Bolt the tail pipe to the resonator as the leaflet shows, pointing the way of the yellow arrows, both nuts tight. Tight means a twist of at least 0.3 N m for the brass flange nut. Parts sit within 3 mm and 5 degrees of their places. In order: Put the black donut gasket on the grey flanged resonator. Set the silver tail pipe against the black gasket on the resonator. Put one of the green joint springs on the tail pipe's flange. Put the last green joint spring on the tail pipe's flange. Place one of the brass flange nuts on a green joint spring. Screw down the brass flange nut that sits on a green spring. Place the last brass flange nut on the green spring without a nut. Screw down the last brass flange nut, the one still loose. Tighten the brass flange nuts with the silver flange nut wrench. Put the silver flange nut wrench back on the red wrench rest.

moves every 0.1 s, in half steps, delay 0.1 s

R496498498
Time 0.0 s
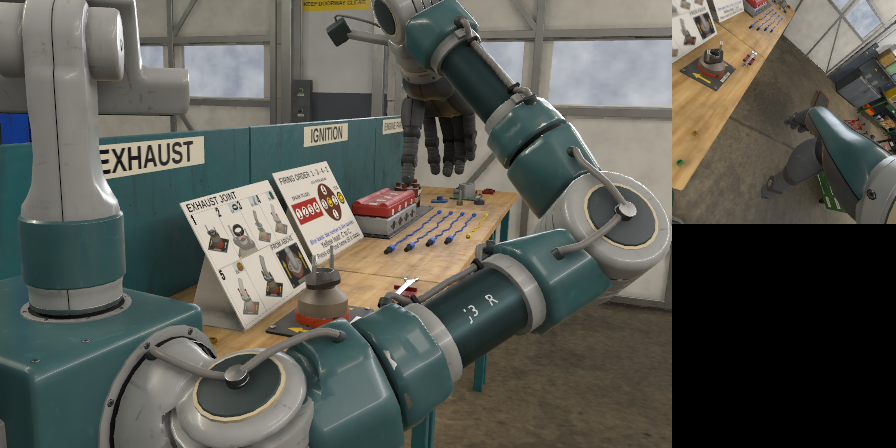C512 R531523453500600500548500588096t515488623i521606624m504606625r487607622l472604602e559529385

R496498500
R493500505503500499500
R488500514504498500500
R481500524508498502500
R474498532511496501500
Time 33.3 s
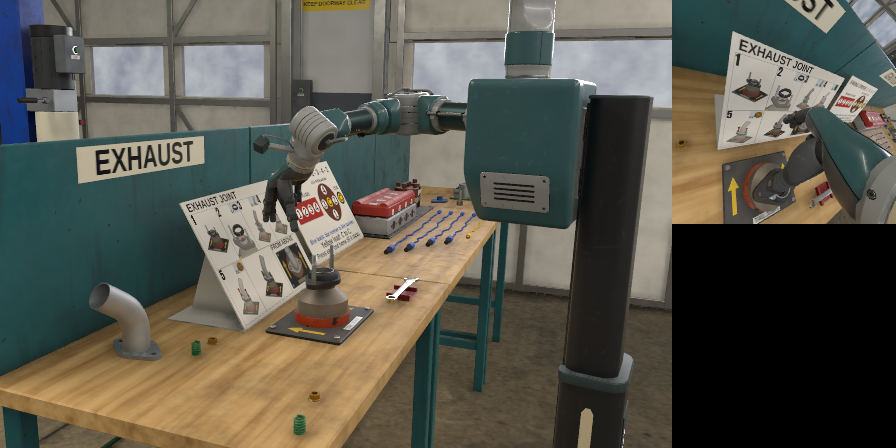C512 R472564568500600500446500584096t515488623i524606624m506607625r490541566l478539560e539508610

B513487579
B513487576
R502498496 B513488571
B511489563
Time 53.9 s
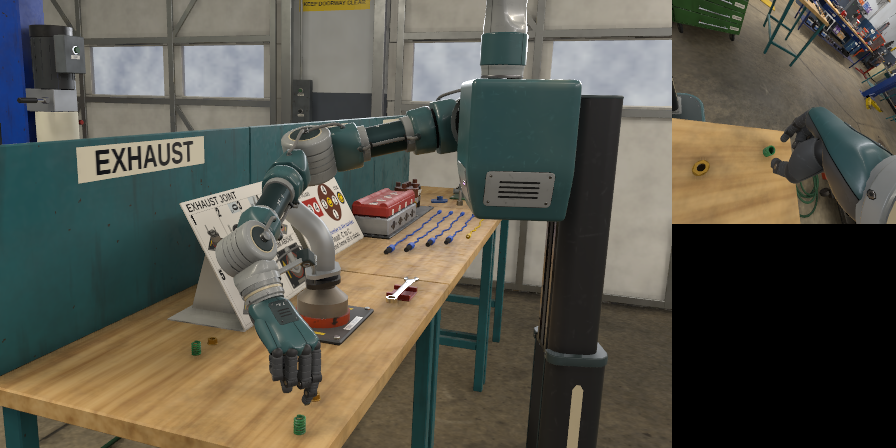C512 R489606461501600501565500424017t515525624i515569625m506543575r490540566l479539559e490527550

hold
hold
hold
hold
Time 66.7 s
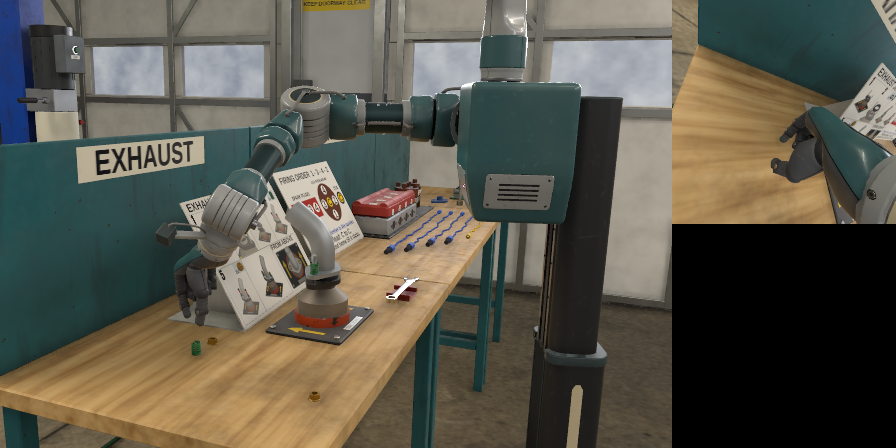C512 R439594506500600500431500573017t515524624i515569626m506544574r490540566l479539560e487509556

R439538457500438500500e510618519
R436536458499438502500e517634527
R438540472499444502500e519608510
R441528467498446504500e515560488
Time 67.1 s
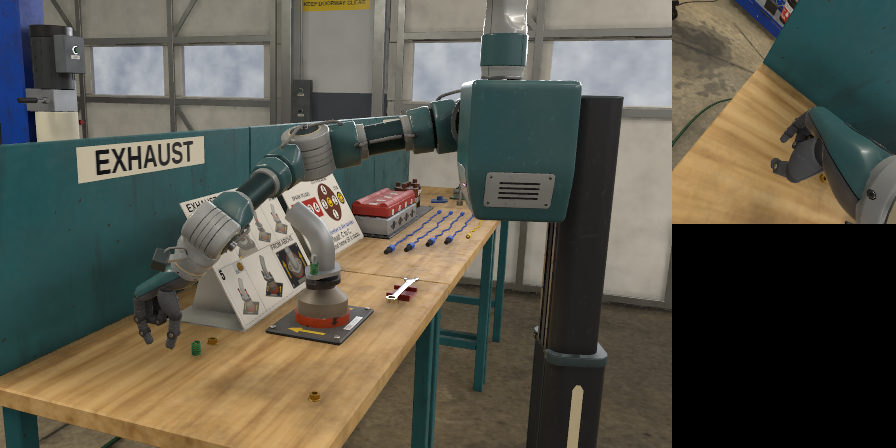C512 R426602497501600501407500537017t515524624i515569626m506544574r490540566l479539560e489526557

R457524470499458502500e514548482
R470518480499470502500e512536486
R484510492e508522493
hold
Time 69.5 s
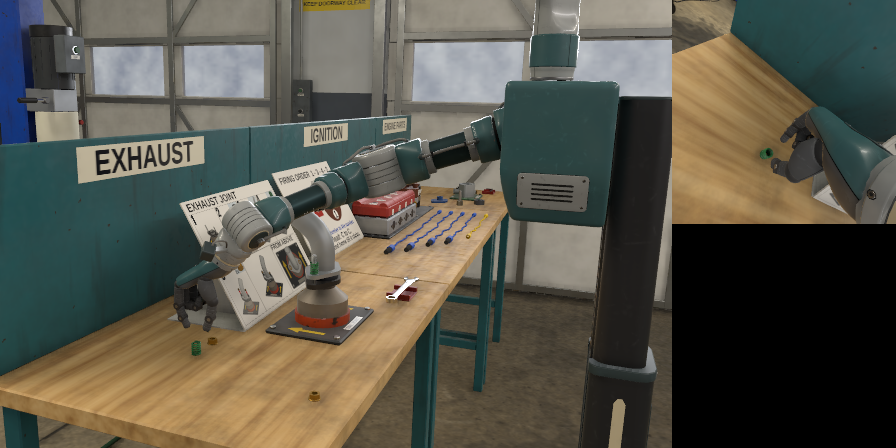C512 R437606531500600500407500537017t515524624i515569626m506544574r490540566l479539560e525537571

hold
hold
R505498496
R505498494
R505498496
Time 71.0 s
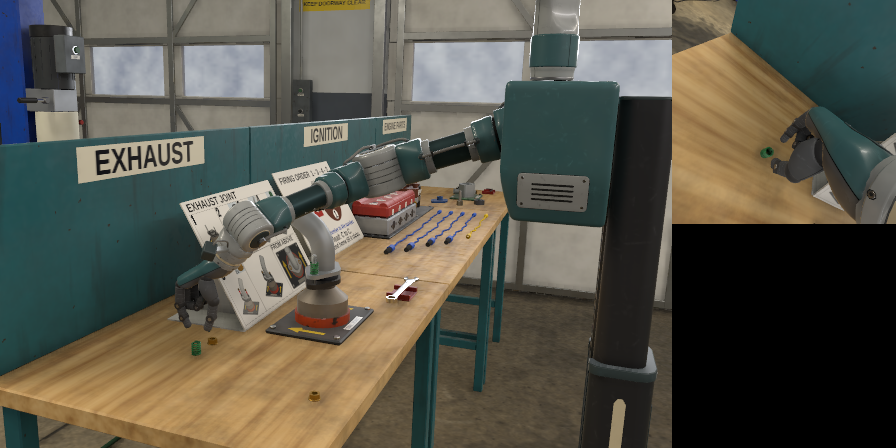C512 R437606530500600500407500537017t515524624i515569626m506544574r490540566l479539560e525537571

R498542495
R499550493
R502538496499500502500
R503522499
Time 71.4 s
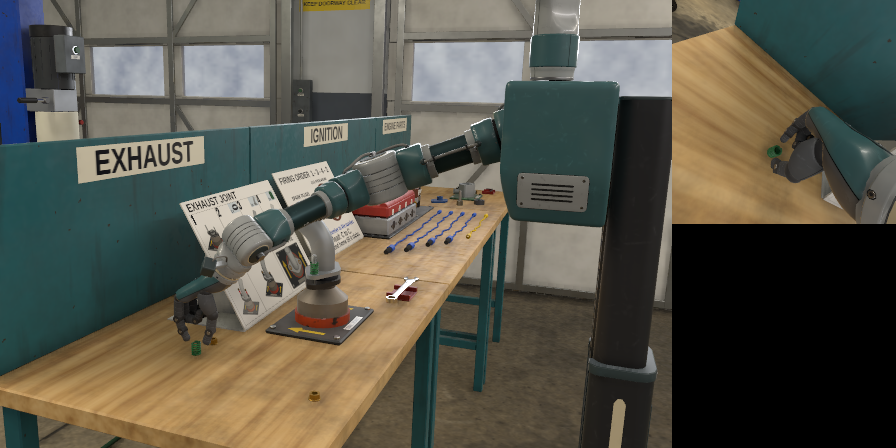C512 R436614530500600500407500536017t515524624i515569626m506544574r490540566l479539560e525540567

hold
hold
hold
Rt500503500i500496500
Rt500505500i500494500
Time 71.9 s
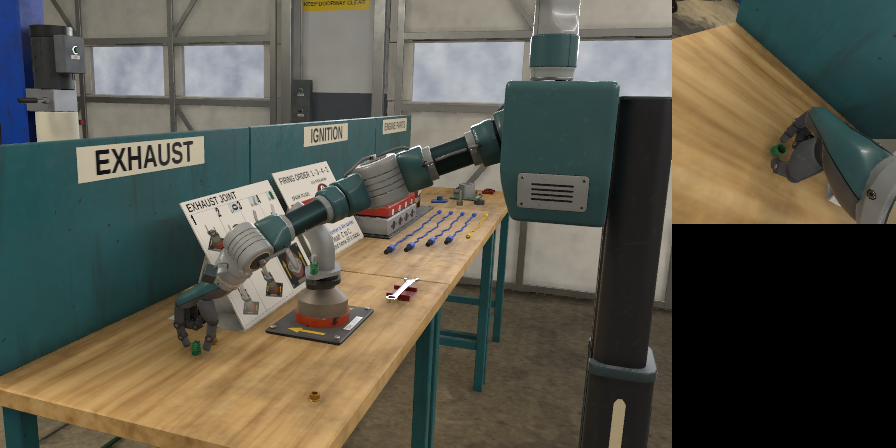C512 R437616530499600500407499536017t515524624i515569626m506544574r490540566l479539560e526541567

R502498496t500505500i500494500
Rt500505500i501493500
Rt500504500i501493500
Rt500504500i501493500
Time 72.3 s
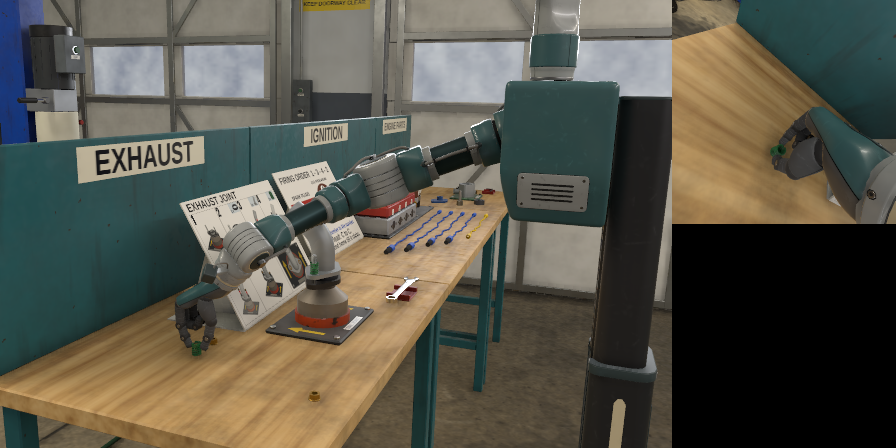C512 R436616530499600500407499536008t515530625i516562626m506544575r490540566l479539560e526541566

Rt500503499i500495498m500500499
R503500499t501508498i501492497m500500497r500500497l500500498
hold
Rt501511498i501492498m500500497l501500497
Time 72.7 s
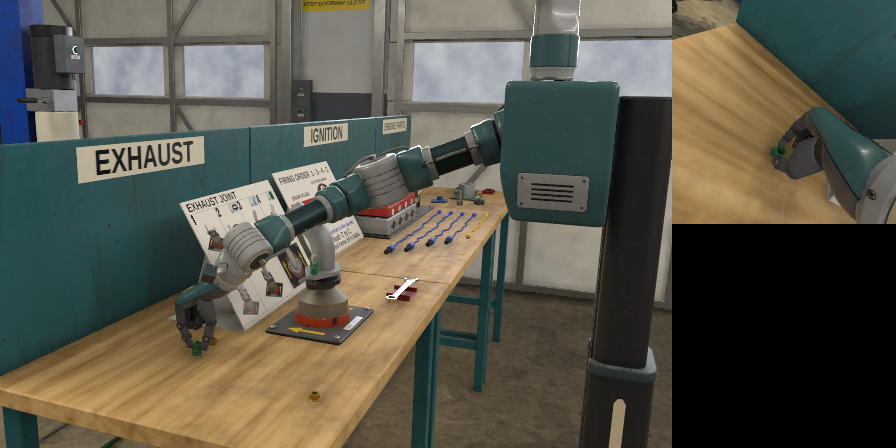C512 R436616530499600500407499536007t515530625i516559626m506544573r490540565l479539559e526541566

Rm500500497r500500497l501500497
Rt501509498m500500497
hold
Ri502490497m500500497r499500497l500500498
hold
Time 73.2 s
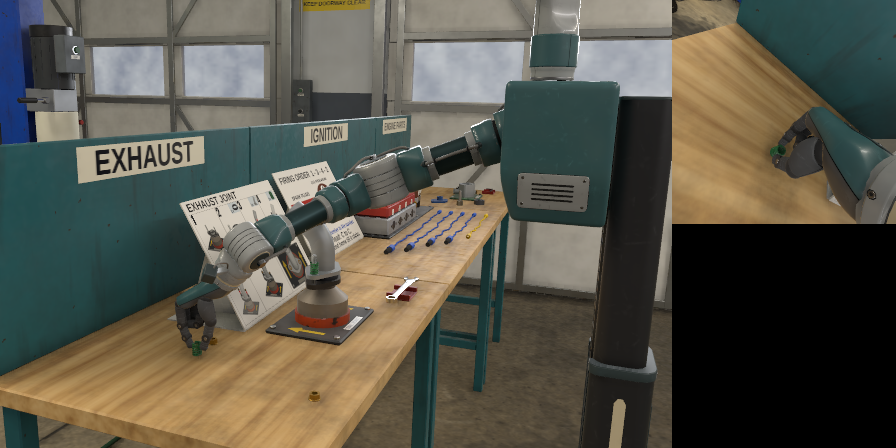C512 R437616530499600500407499536006t515531625i515560626m506544569r491540561l479539555e526541566

hold
R505476498i501491497m500500497r500501498l500501499
R512452499
R534424500
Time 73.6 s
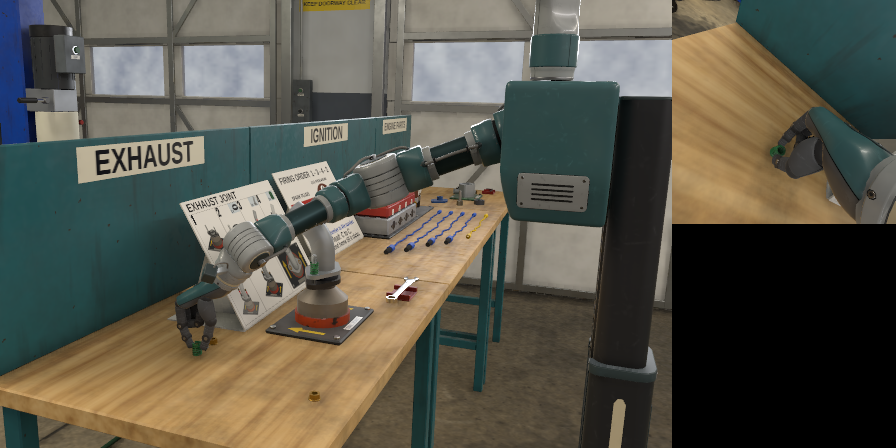C512 R437615529499600500407499536007t515530625i516559626m506544567r490540559l479539553e526541567

R562410499500502500500r500502499l500501499
R582396495
R589390495501504498500e514454568
R590388496e516456560
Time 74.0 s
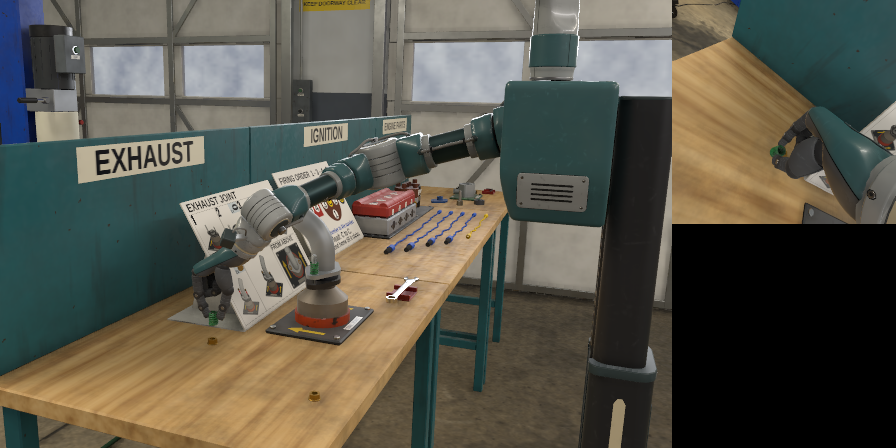C512 R447597530498600500407499537007t515530625i516559626m506544565r490542557l478541552e527532581

R590390497499504497500
R592392501
R595394509501504498500
R595400525501504498500
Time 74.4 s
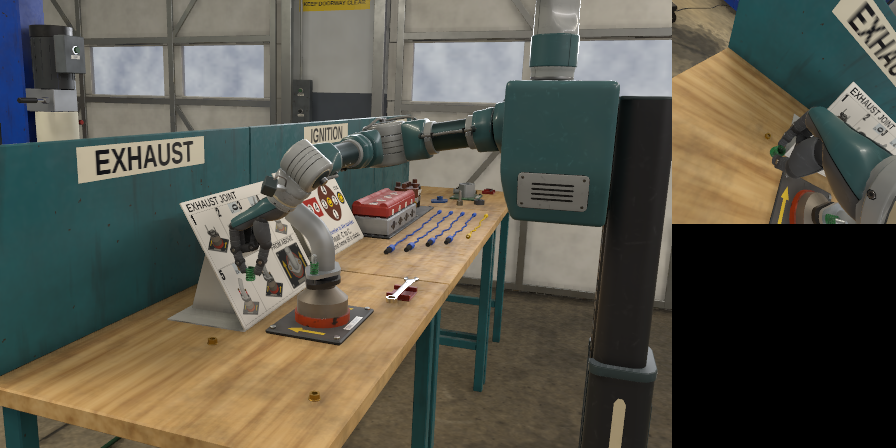C512 R465575530499600500408499539007t515530625i516559626m506544565r490542557l478541552e530523593

R593410542501504498500
R592426566499506497500
R588442587500506496500
R578464609500506496500
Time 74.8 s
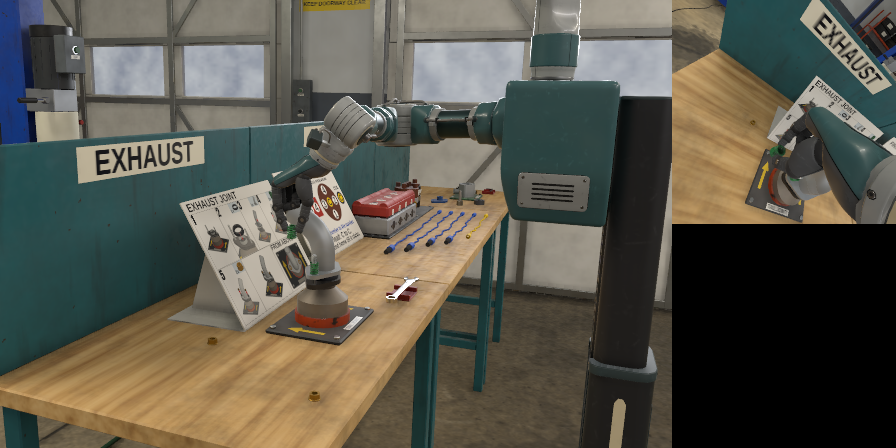C512 R483557538498600500409498542007t515530625i516559626m506544565r490542557l478541552e538513605

R568482620501506498500
R561498625501506498500
R555506624501506498500
R541522623501506498500
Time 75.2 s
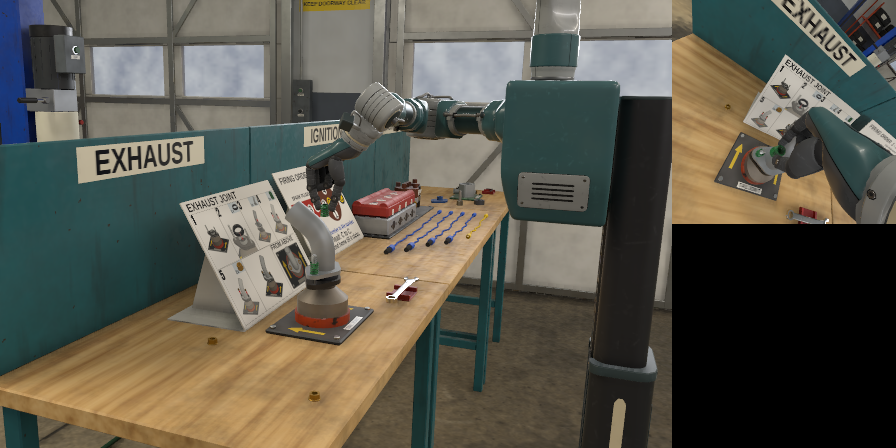C512 R498553562499600500411499546007t515530625i516559626m506544565r490542557l478541552e559511624

R524540617
R499564588501504498500
R480580551
R479574518
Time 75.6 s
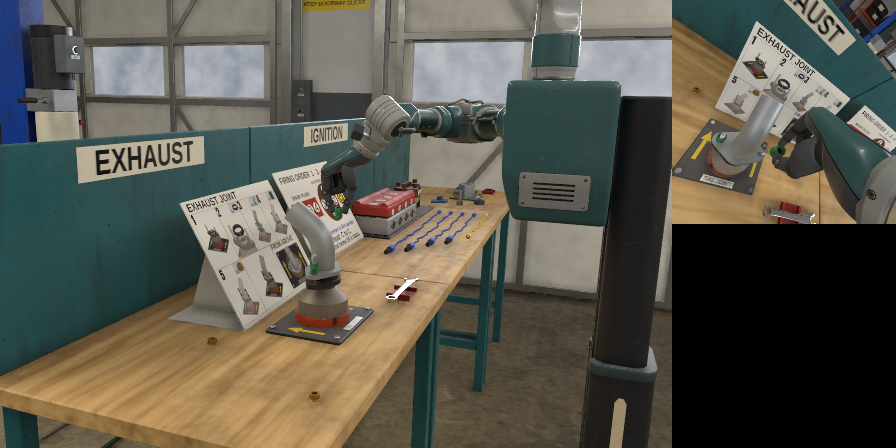C512 R503560586500600500413500549007t515530625i516559626m506544565r490542557l478541552e582514634

R490554502t502509497i501493498
R500526496
R505508496
hold
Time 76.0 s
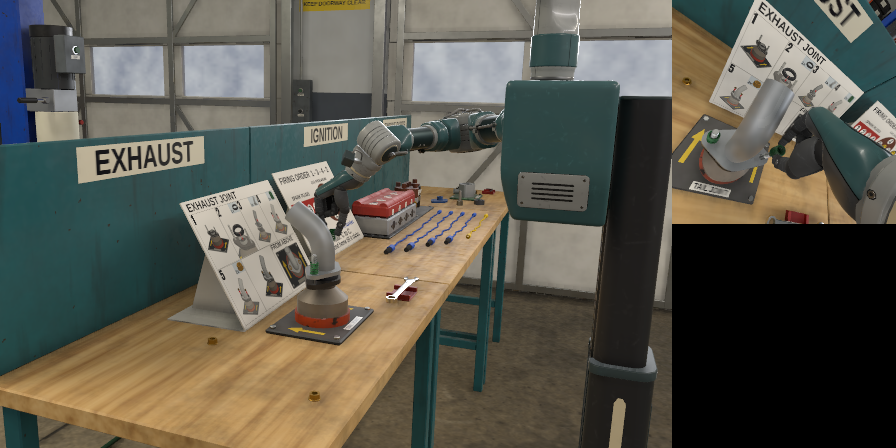C512 R500572588501600500413500549007t515531624i516559626m506544565r490542557l478541552e582519633

hold
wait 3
R500498496
hold
hold
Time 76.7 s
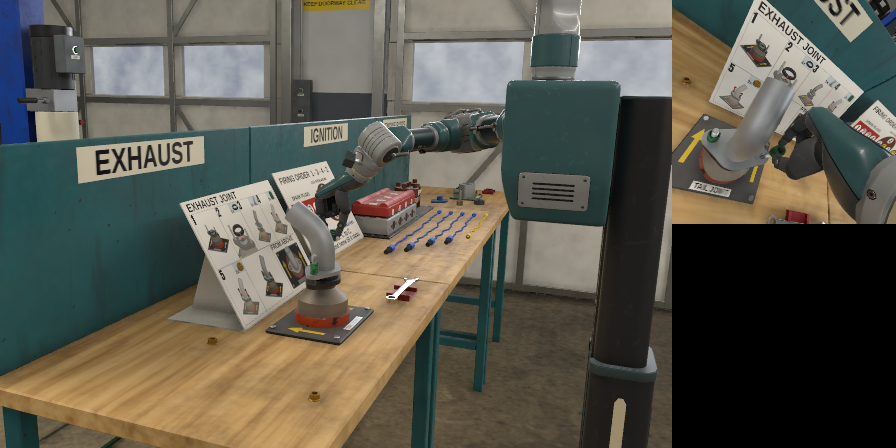C512 R500572588500600500413500549006t516531624i516560626m506544565r490542557l478541552e582519633

R499498497
hold
hold
R502502496499500502500
R503506499500500504500
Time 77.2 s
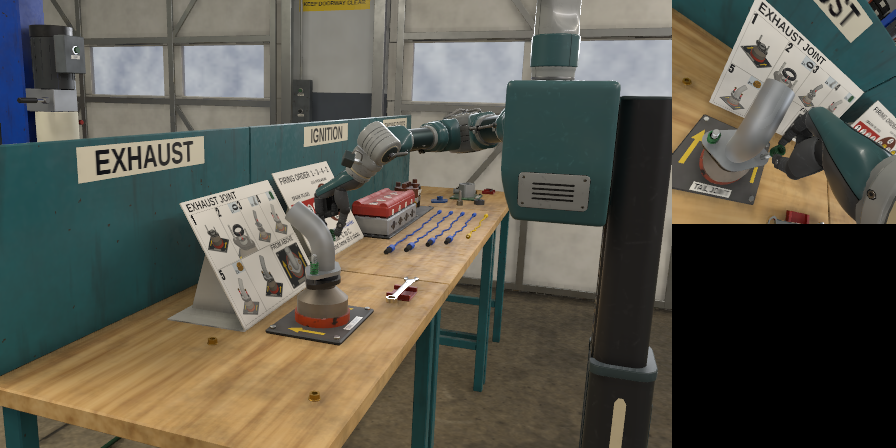C512 R500572588500600500413500549006t516531624i516560626m506544565r490542557l478541552e582519633

R503510499500500504500
R503512499
R501512498
R501512498
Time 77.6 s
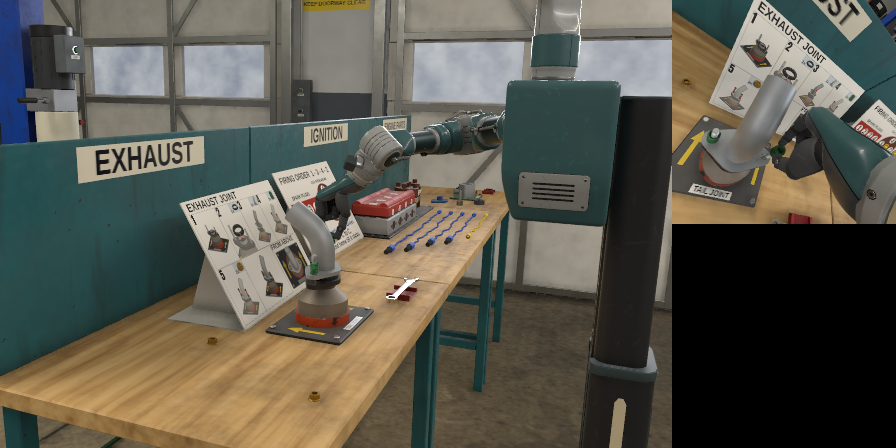C512 R500574588498600500413498549006t516531624i516560626m506544565r490542557l478541552e583520633

R501512498
R502508496
hold
hold
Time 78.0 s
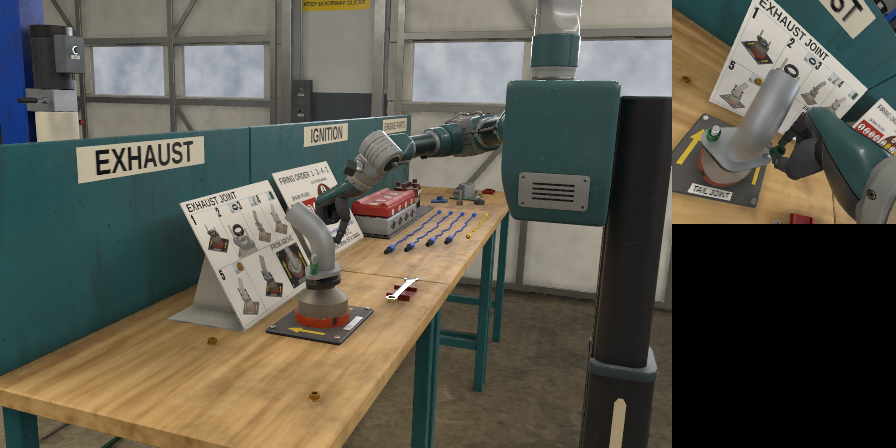C512 R500576589498600500413498549007t516531624i516560626m506544565r490542557l478541552e583521633

R501516498
R502532496
R501540498
R501534498
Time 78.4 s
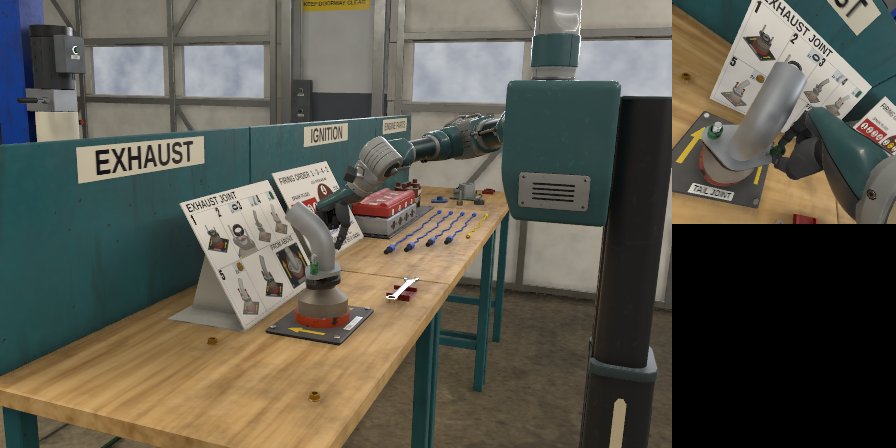C512 R500580588498600500413499549007t516531624i516560626m506544565r490542557l478541552e583522633

R501522498
hold
hold
hold
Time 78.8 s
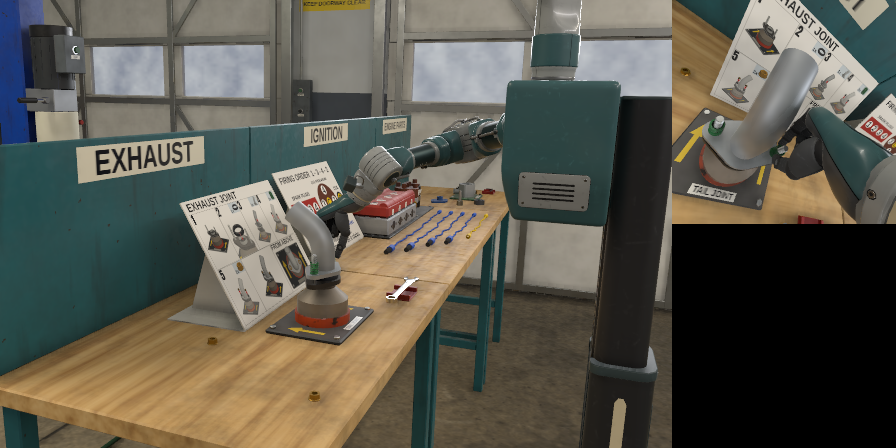C512 R500584588498600500413498549007t516530624i516559626m506544565r490542557l478541552e583525633

Rt500505499i500496499
R501500498t499500500i500499500
Rt500499500i500501500
Rt500498500i500502500
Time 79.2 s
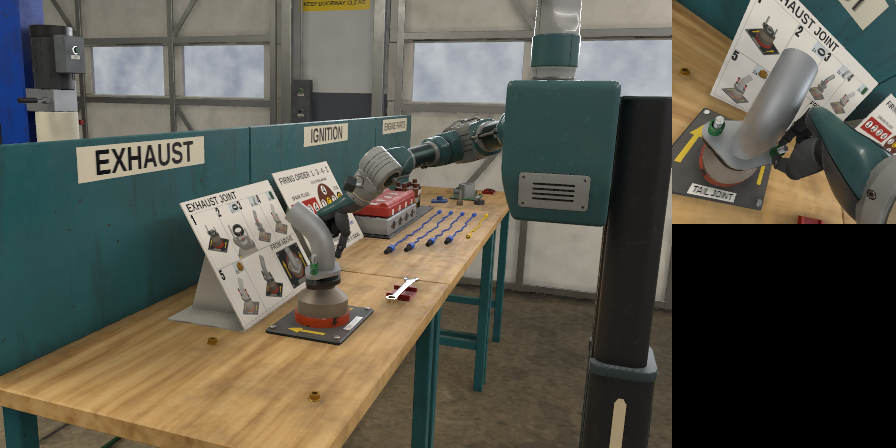C512 R500584589498600500413498549008t515529625i515560626m506544565r490542557l478541552e583525633

Ri500503500
Rt500498500i499503500
Rt500495500i499508500m500499503r500498502l500499502
Rm500498504r500499504l500499504
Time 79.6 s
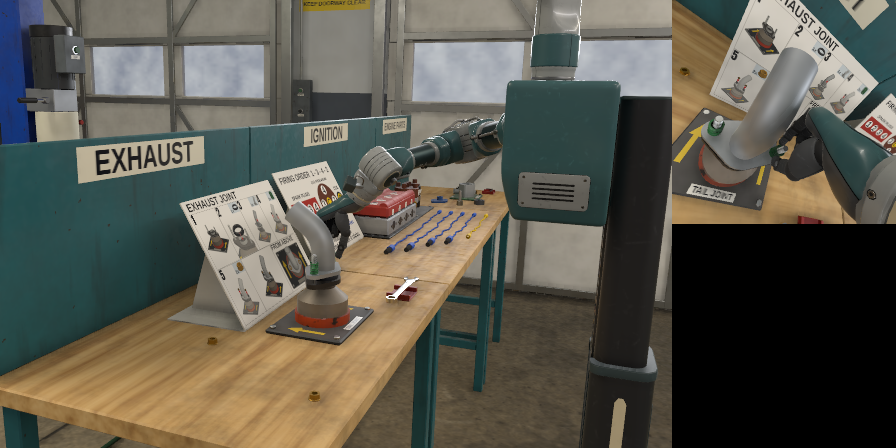C512 R500584589498600500413498549012t515527624i515563626m506544565r490542557l478541552e583525633

Rt500498500m500498505l500499503
Rt500501500i500501500m500500506r500500503
Ri500500499r500500502l500500502
Rm500501504r500500502
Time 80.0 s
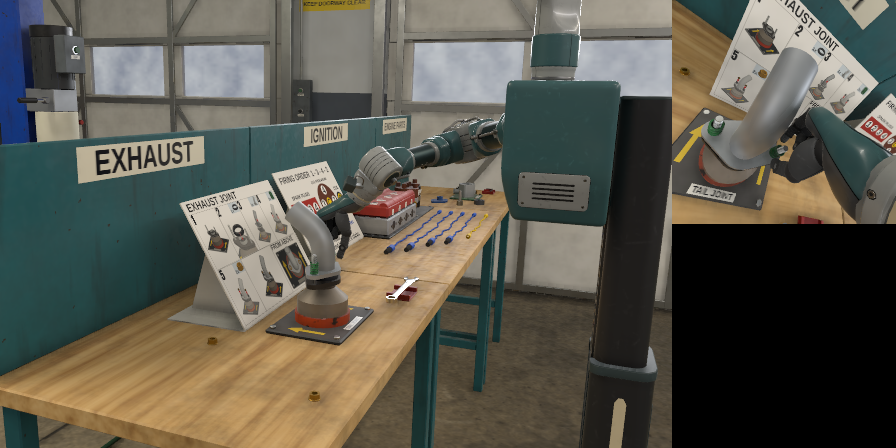C512 R500584589498600500413498549017t515524625i515569626m506542571r490541561l478540555e583525633

Rr500500502
Rr500500502l501500502
Rr500500502
hold
Rr500499501l500500501
Rr500499501l500499501
hold
R502496496
R502476496
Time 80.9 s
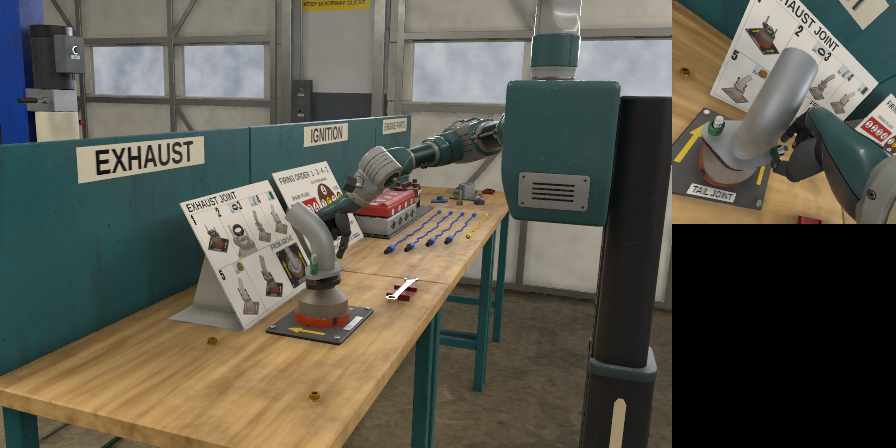C512 R500584589498600500413498549016t516525625i515569625m507543574r490540565l478539559e583525633

R502448496
R506414497
R512390490500498500500
R522382466500496500500
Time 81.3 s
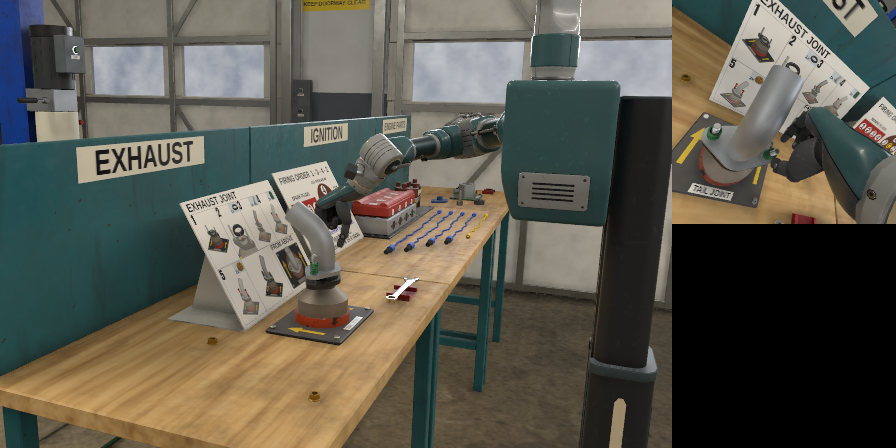C512 R500575589498600500413498549016t516525625i515569625m507543574r490540566l478539560e584521633

R529392436500494500500
R531424399501492498500
R527456372501490498500
R521482357501488498500e383486452
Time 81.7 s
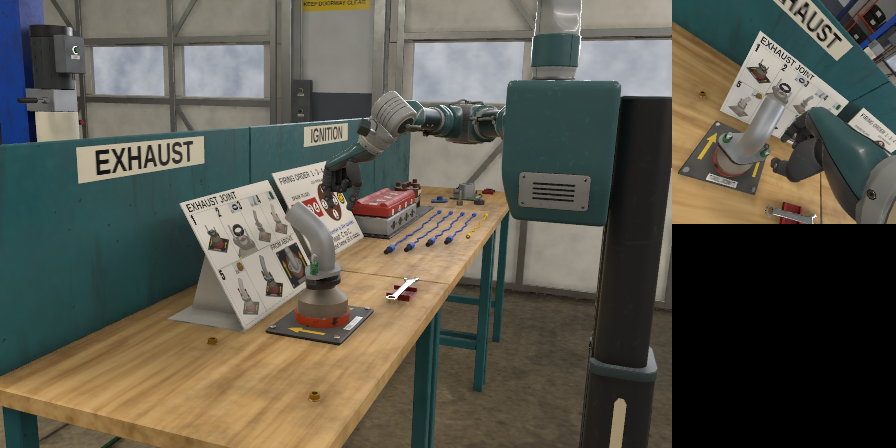C512 R505554578497600500411498546016t516525625i515569625m507543574r490540566l478539560e579513633

R516496355501486498500
R514512354499486497500e374488422
R512524353499486497500
R504542360500488500500e386466395
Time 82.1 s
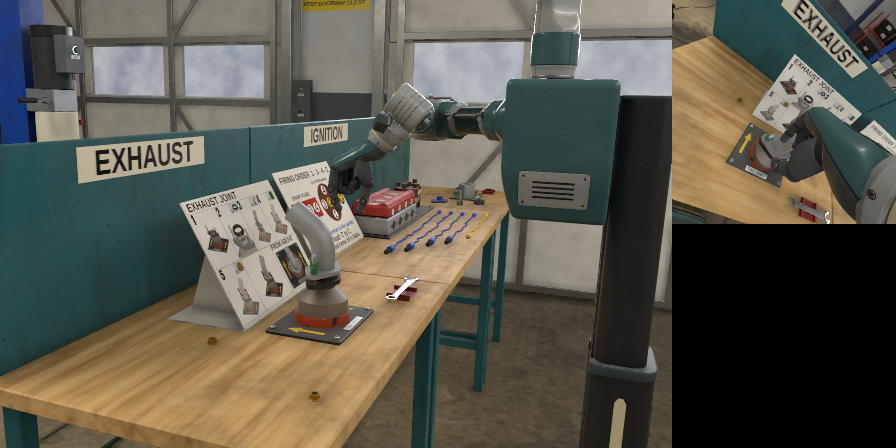C512 R509553549498600500407499538016t516525625i515569625m507543574r490540566l478539560e553511620

R496558369500488500500e401484391
R487574383500490500500
R484590390499490497500
R475604401498492499500
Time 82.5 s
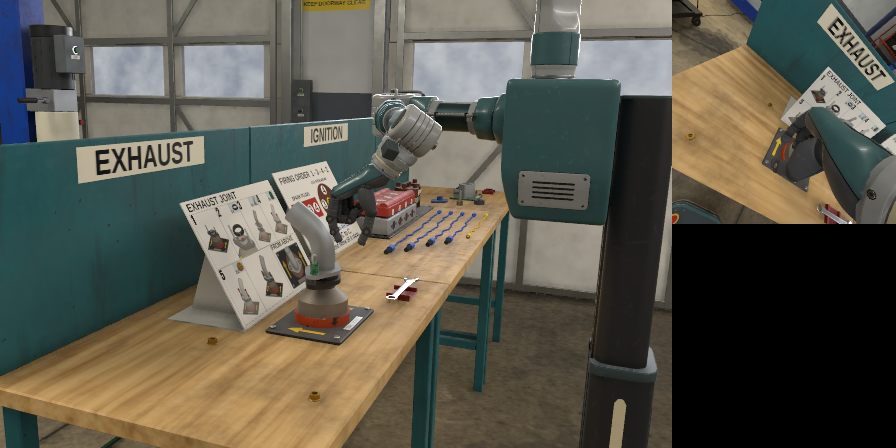C512 R508564523499600500405499530016t516525625i515569625m507543574r490540566l479539560e532510598

R471612410500492500500
R466616419500492500500
R464616422499492502500e492588435
R464610427497492501500e514624444
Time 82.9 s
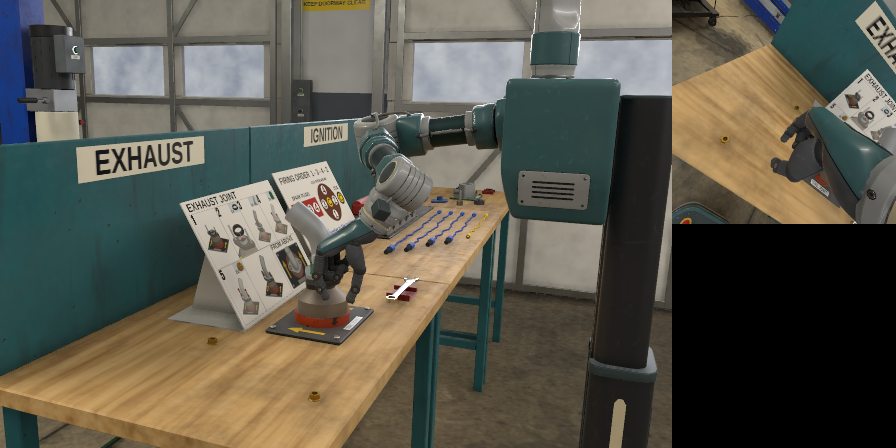C512 R503586504500600501403500525016t516525625i515569625m507543574r490540566l479539560e524522579

R469600434500494500500e531640449
R477576449500496500500e536612458
R484554462499496502500e530576468
R491528482e516538486
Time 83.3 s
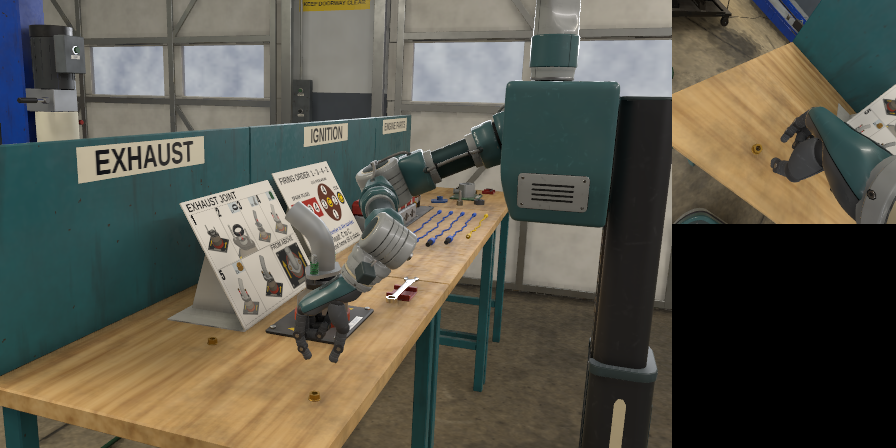C512 R496605491501600501402501520016t516525625i515569625m507543574r490540566l479539560e528546568

Re508516497
hold
R502500501
hold
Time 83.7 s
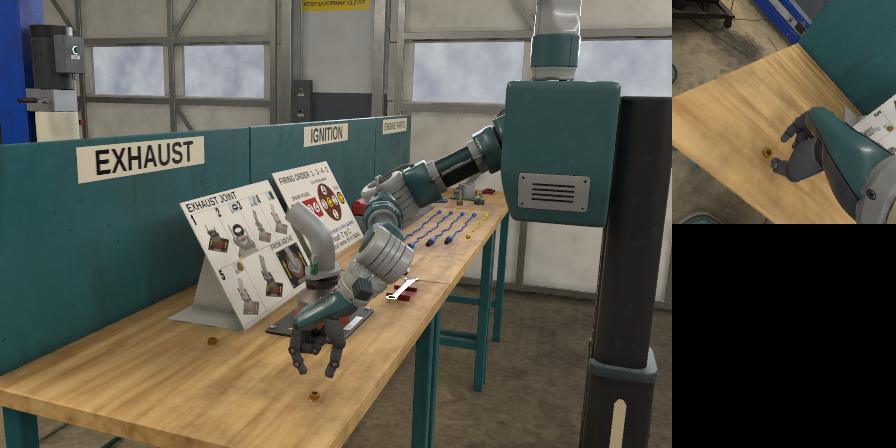C512 R495609488500600500402500519016t516525625i515569625m507543574r490540566l479539560e531551566

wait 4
R502500501
hold
R502500501
hold
hold
hold
R501508498500490500500e508512506
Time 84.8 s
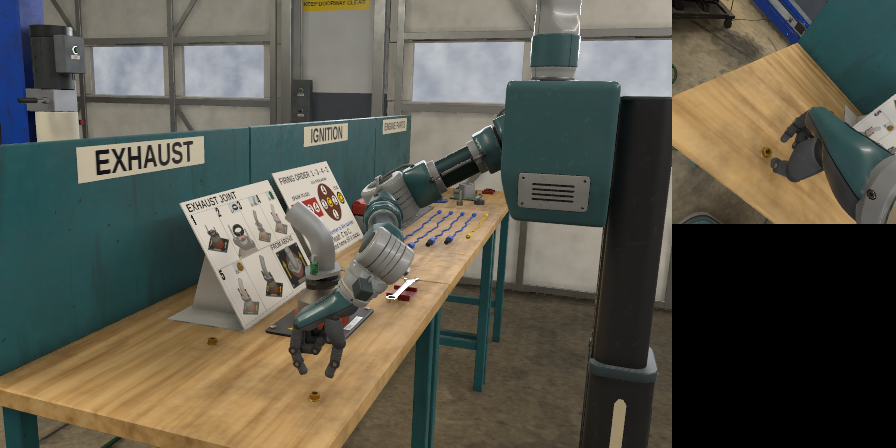C512 R495609489500600500402500519016t516525625i515569625m507543574r490540566l479539560e531551566

R502516496500478500500e518524514
R500526496500470500500e523528521
R500530496500466500500e516516522
R500532496500474500500
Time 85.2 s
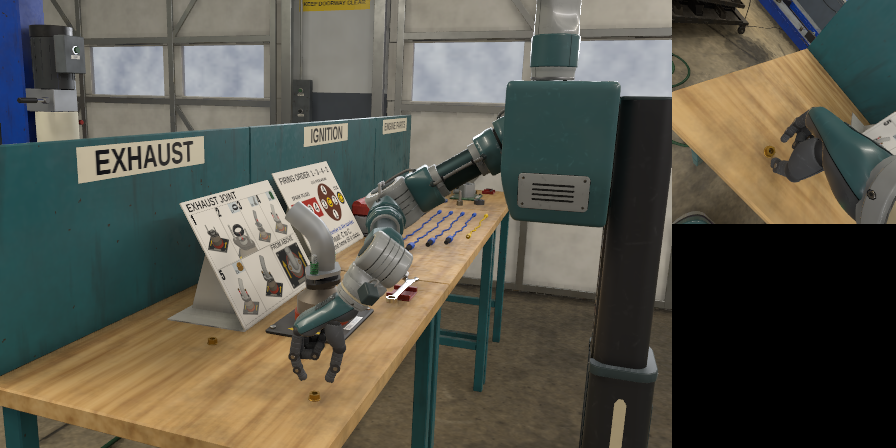C512 R495612488500600500400500507016t516525625i515569625m507543574r490540566l479539560e533555569

R501528498500484500500
R501516498
R501506498
hold
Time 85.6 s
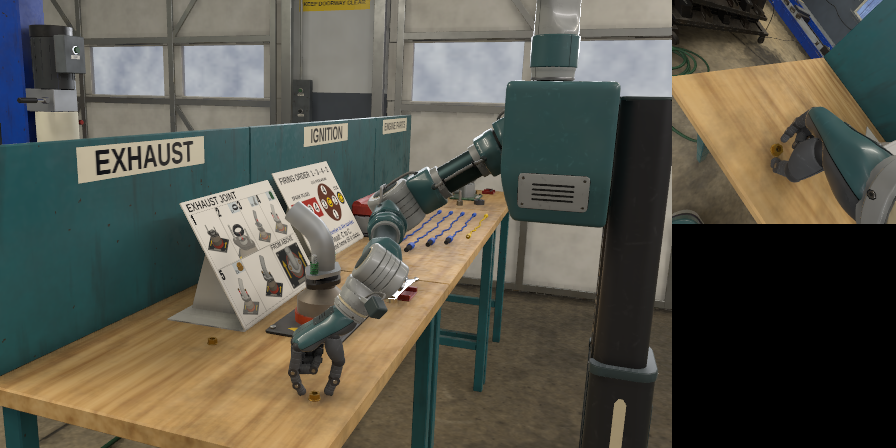C512 R495617488500600501400500494016t516525625i515569625m507543574r490540566l479539560e535556571

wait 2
R501502498t499505500i500496500
R500504496
Rt500505500i500496500
Rt500505500i500496500
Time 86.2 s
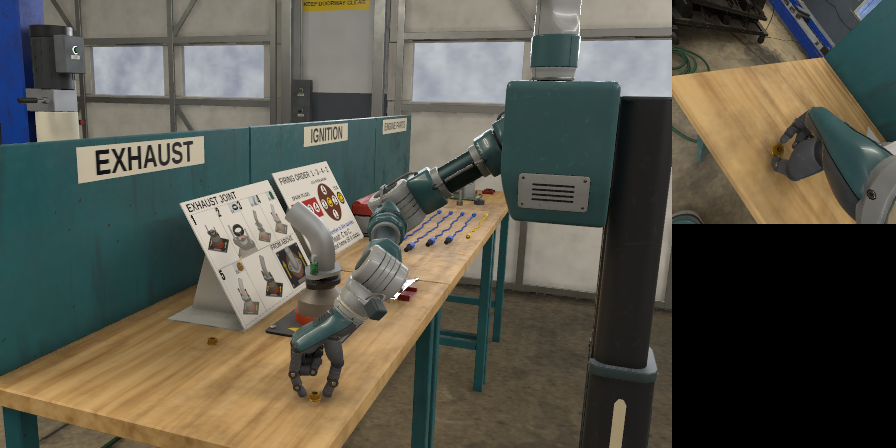C512 R495618488500600500400500494012t515528625i515566625m507543574r490540566l479539560e535556570

Rt500504500i500496500
Rt500505500i500496500
Rt500505500i501495500
Rt500502499i500498499
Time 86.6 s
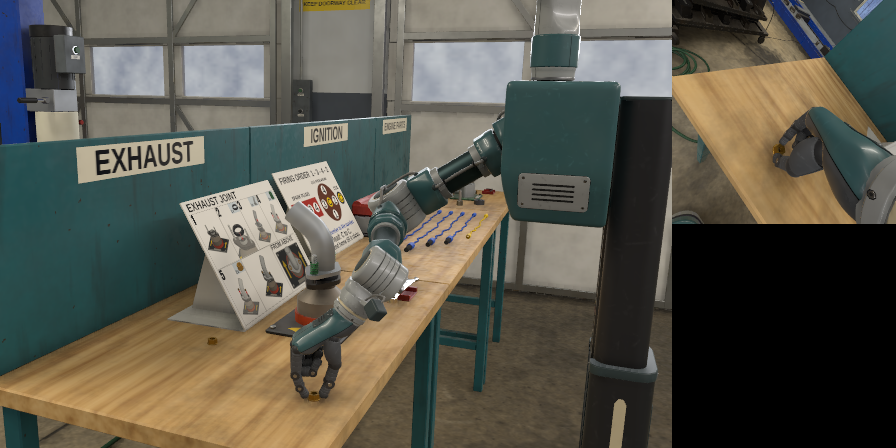C512 R495618487500600500400500494005t515533625i515563626m507543574r490540566l479539560e535556570

Rt501506498i501494498m500500499r500500499l500500499
Rt501510496i501490496m500500497r500500497l501500497
hold
Rm500500497r500500497l501501497
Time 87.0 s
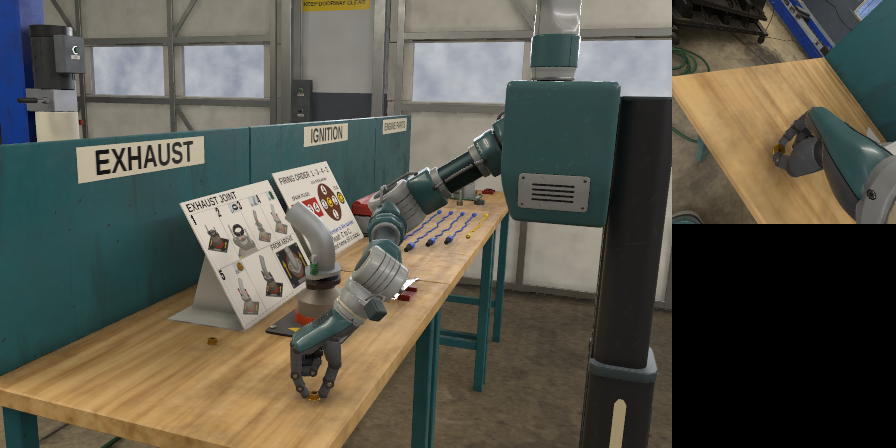C512 R495618487500600500400500494004t515534624i515561625m507543572r490540564l479539558e535556570

Rm500500497r500500497l501501497
Rm500500497
Rm500500497r500500497l500500498
Rm500500497r500500497l500500498
R503496499
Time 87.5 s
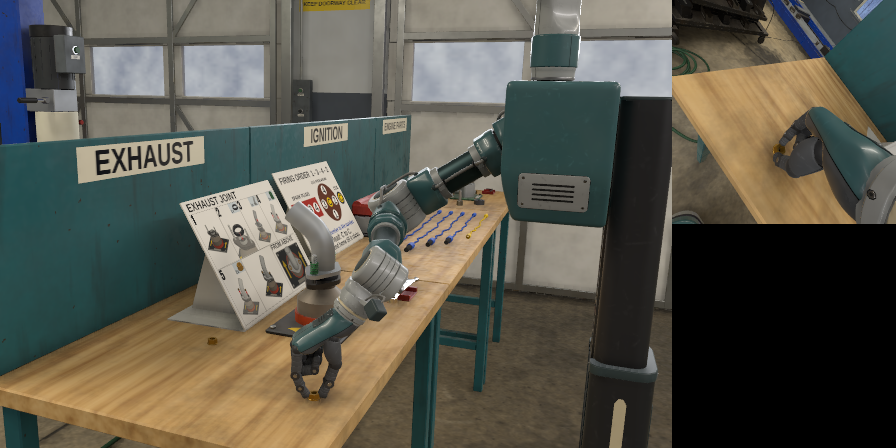C512 R495618487500600500400500494004t515534624i515561625m507544568r490540560l479540554e535556570

R504478502m500500497r500501498l500501498
R504454509
R512426529500502500500
R523408551500504500500m500501498r499501499l500501499e499464558
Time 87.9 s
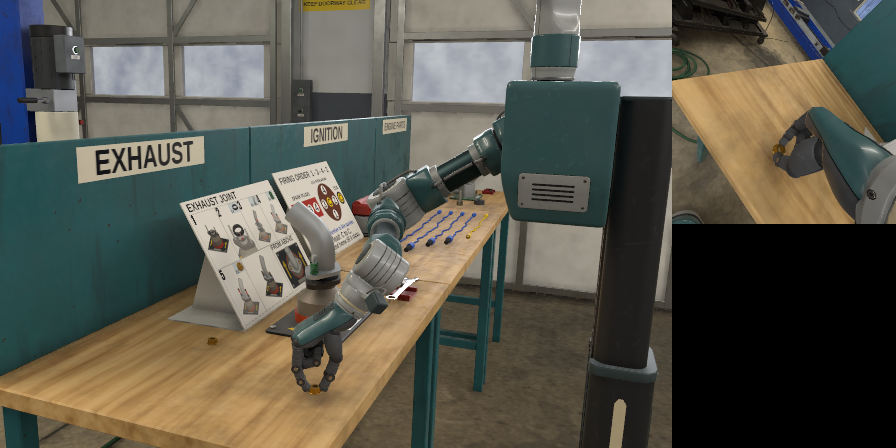C512 R495614488500600500400500494004t515534624i515561625m507544565r491541558l479540552e534554571

R533394570500504500500e505458573
R537388576500504500500e507452576
R538386579502506501500r500501499e508446574
R539386577501506498500e513444570
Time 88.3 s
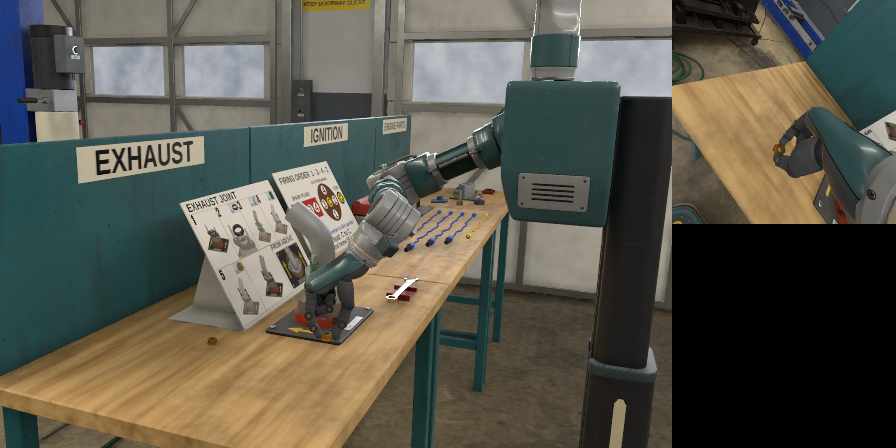C512 R500594500500600499400499496004t515534624i515561625m507545563r490542557l478541551e534546585

R537390580501506498500e522442575
R530398588501506498500e532442580
R524408601503506499500e548444589
R520416612503508499500
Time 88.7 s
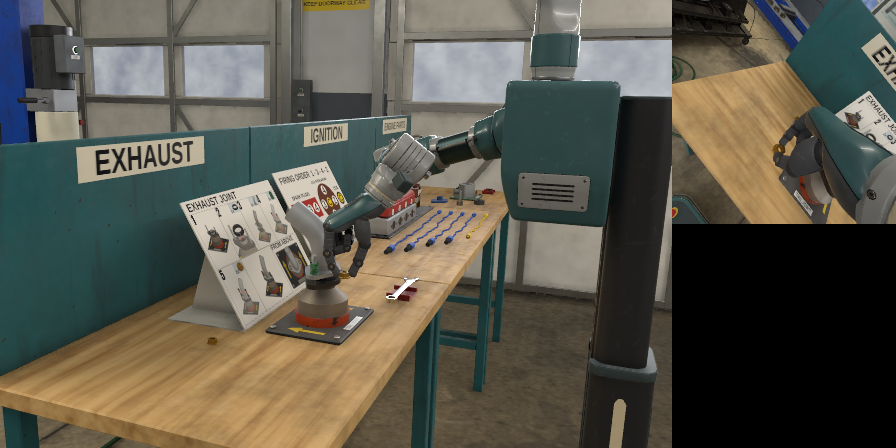C512 R507572517499600499400499501004t515534624i515561625m507545563r490542556l478541551e538535600

R512430624501508498500
R503446632501508498500
R495466638501508498500
R493480639500508500500
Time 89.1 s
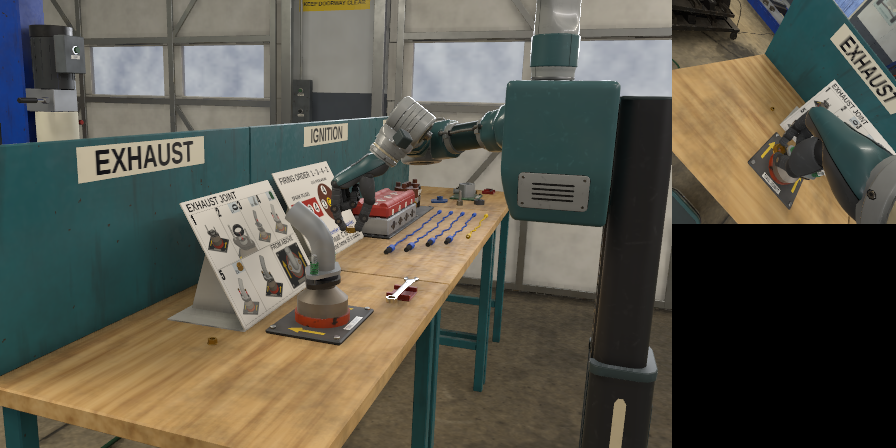C512 R509558542500600500400500506004t515534624i515561625m507545563r490542556l478541551e555524620

R488496638500510500500
R484506638500510500500
R477522635502508501500
R472538621502508501500
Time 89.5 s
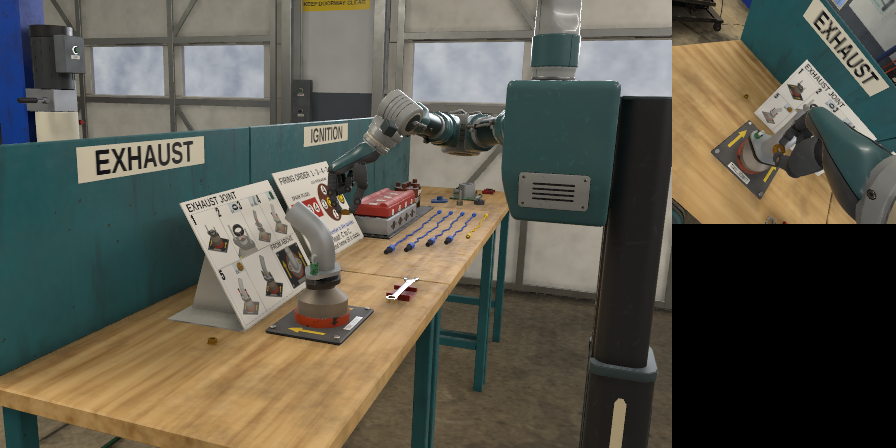C512 R507556571500600499401500512004t515534624i515561625m507545563r490542556l478541551e582520633

R471566580
R475586534
R487580502
R497556494
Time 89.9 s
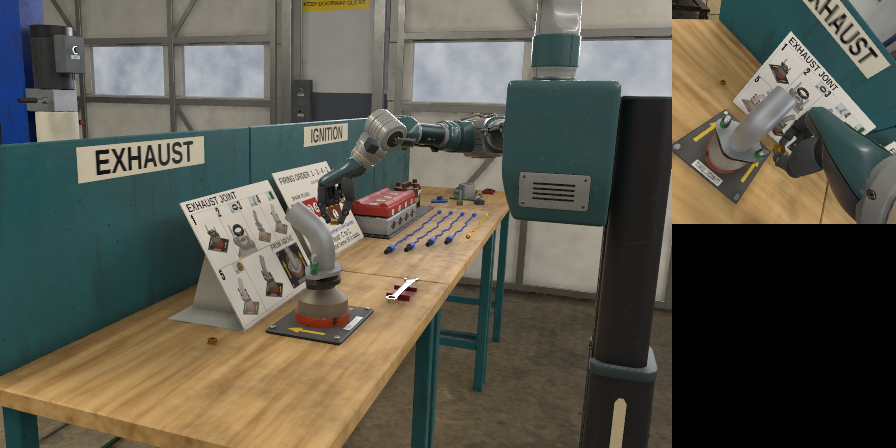C512 R501568589500600500401500516004t515534624i515561625m507545563r490542556l478541551e592523635

R503528495
hold
R502498496
hold
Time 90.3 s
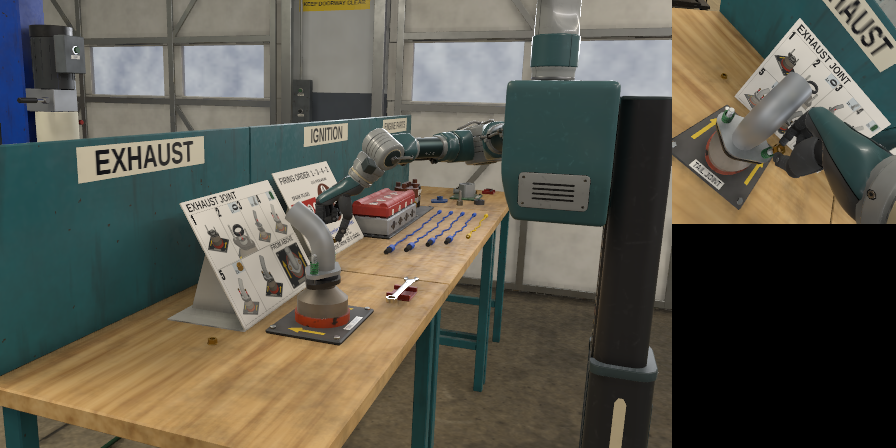C512 R501576589500600500401500516004t515534624i515561625m507545563r490542556l478541551e592526634

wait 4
R500498496
hold
R500498496
hold
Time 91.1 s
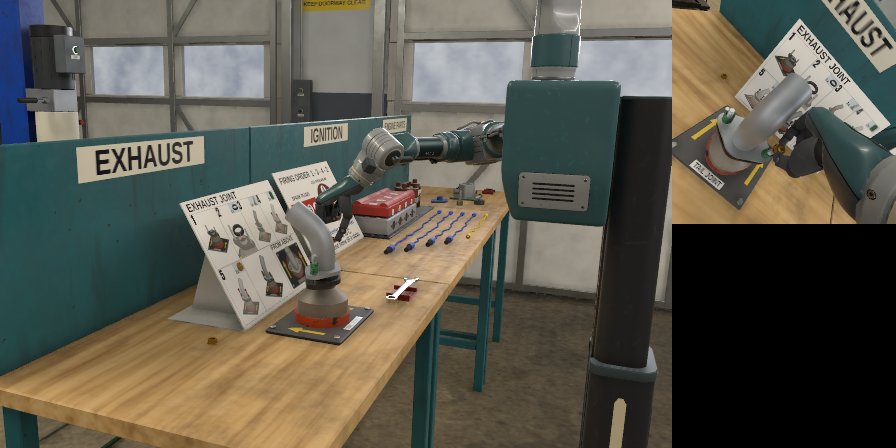C512 R500575588500600500401500516004t515534624i515561625m507545563r490542556l478541551e592526634

hold
R502500492498500495500
R501502489498500490500
R498502490498500490500
hold
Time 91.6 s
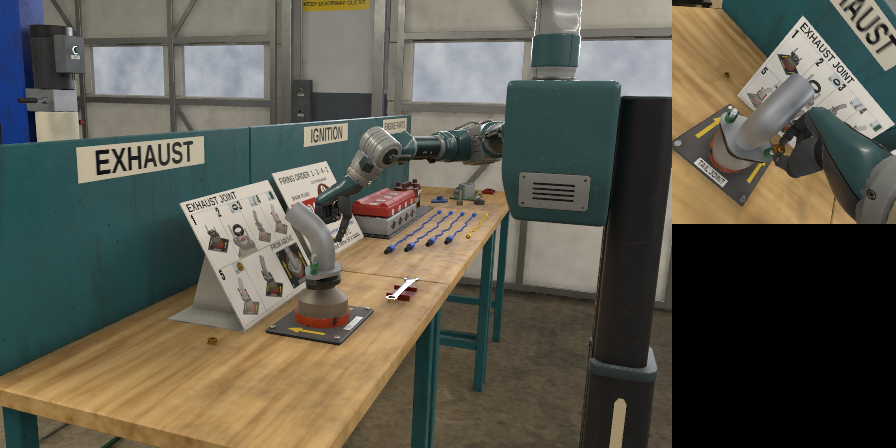C512 R501576587504600499401504516004t515534624i515561625m507545563r490542556l478541551e590526634

hold
R504498497
hold
hold
